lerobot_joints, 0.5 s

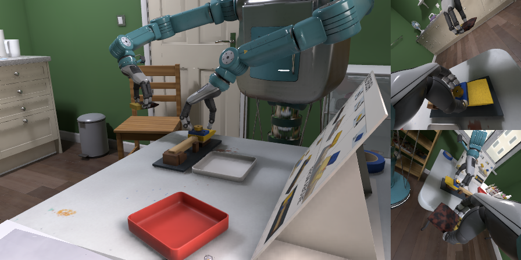R joints 72 58 -78 78 115 -62 -74, 504 -312 852, 0 0 -100, 17 98 0, 51, tips 15 13 125, 21 78 126, 4 78 125. L joints 85 15 -108 90 49 -40 47, 490 -47 815, -1 1 -100, -66 76 1, 45, tips 15 -17 124, 22 -77 125, 4 -77 125. Torso joints 291. Base. Camera 1188 586 1098, -70 -65 -30, -68 73 -2
{"right_j1.pos": 71.5, "right_j2.pos": 58.1, "right_j3.pos": -77.6, "right_j4.pos": 77.8, "right_j5.pos": 115.1, "right_j6.pos": -62.1, "right_j7.pos": -73.7, "right_grip.pos": 53, "right_thumb_x.pos": 15.0, "right_thumb_y.pos": 12.5, "right_thumb_z.pos": 124.7, "right_index_x.pos": 21.0, "right_index_y.pos": 78.1, "right_index_z.pos": 125.6, "right_middle_x.pos": 4.2, "right_middle_y.pos": 78.3, "right_middle_z.pos": 124.9, "left_j1.pos": 85.1, "left_j2.pos": 14.5, "left_j3.pos": -107.8, "left_j4.pos": 89.5, "left_j5.pos": 49.2, "left_j6.pos": -40.1, "left_j7.pos": 47.1, "left_grip.pos": 46, "left_thumb_x.pos": 15.4, "left_thumb_y.pos": -17.4, "left_thumb_z.pos": 123.9, "left_index_x.pos": 21.5, "left_index_y.pos": -76.9, "left_index_z.pos": 125.2, "left_middle_x.pos": 4.3, "left_middle_y.pos": -77.1, "left_middle_z.pos": 124.9, "t1.pos": 291.4, "forward.pos": 0.0, "left.pos": 0.0, "turn_left.pos": 0.0}

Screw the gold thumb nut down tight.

{"right_j1.pos": 71.5, "right_j2.pos": 58.1, "right_j3.pos": -77.6, "right_j4.pos": 77.8, "right_j5.pos": 115.1, "right_j6.pos": -62.1, "right_j7.pos": -73.7, "right_grip.pos": 37, "right_thumb_x.pos": 15.5, "right_thumb_y.pos": 32.5, "right_thumb_z.pos": 121.7, "right_index_x.pos": 21.1, "right_index_y.pos": 66.1, "right_index_z.pos": 123.3, "right_middle_x.pos": 4.4, "right_middle_y.pos": 70.7, "right_middle_z.pos": 123.2, "left_j1.pos": 76.8, "left_j2.pos": 7.2, "left_j3.pos": -99.7, "left_j4.pos": 90.2, "left_j5.pos": 30.6, "left_j6.pos": -73.7, "left_j7.pos": 87.7, "left_grip.pos": 46, "left_thumb_x.pos": 15.5, "left_thumb_y.pos": -17.1, "left_thumb_z.pos": 123.9, "left_index_x.pos": 21.5, "left_index_y.pos": -76.9, "left_index_z.pos": 125.2, "left_middle_x.pos": 4.3, "left_middle_y.pos": -77.1, "left_middle_z.pos": 124.8, "t1.pos": 291.4, "forward.pos": 0.0, "left.pos": 0.0, "turn_left.pos": 0.0}
